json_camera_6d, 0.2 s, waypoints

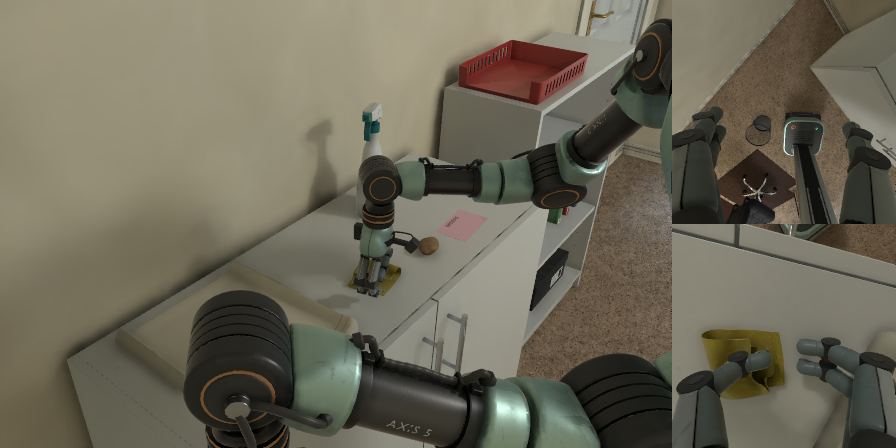R 78 122 1245, 0 86 51, -41 47 -78, 24, tips 0 -21 129, 12 20 131, -12 20 131. L -63 290 545, 1 85 52, -10 -52 85, 126, tips 0 75 145, 12 -74 147, -12 -74 147. Camera 778, 0 -85 -52
{"right": {"position": [0.078, 0.122, 1.245], "rotation": [0.911, 0.209, -0.355, -0.412, 0.467, -0.782], "gripper": 0.024, "thumb": [0.000, -0.021, 0.129], "index": [0.012, 0.020, 0.131], "middle": [-0.012, 0.020, 0.131]}, "left": {"position": [-0.063, 0.290, 0.545], "rotation": [-0.995, 0.058, -0.081, -0.099, -0.518, 0.850], "gripper": 0.126, "thumb": [0.000, 0.075, 0.145], "index": [0.012, -0.074, 0.147], "middle": [-0.012, -0.074, 0.147]}}

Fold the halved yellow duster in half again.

{"right": {"position": [0.079, 0.105, 1.240], "rotation": [0.883, 0.237, -0.404, -0.469, 0.453, -0.758], "gripper": 0.024, "thumb": [0.000, -0.021, 0.130], "index": [0.012, 0.020, 0.131], "middle": [-0.012, 0.020, 0.131]}, "left": {"position": [-0.063, 0.290, 0.545], "rotation": [-0.995, 0.056, -0.082, -0.099, -0.518, 0.850], "gripper": 0.126, "thumb": [0.000, 0.075, 0.145], "index": [0.012, -0.074, 0.147], "middle": [-0.012, -0.074, 0.147]}}
